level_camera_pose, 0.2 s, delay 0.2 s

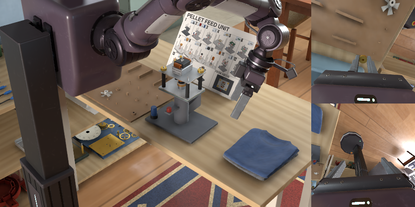R 206 704 1059, -39 92 -9, -15 -16 -98, 110. L -347 1068 1965, 0 100 0, -51 0 -86, 23. Base. Camera 1914, -1 55 84, 100 1 0
R551676515461592491485484402110 L413767741500600500449500414023 B500500500

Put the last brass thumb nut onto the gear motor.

L420755728500600500460500408010
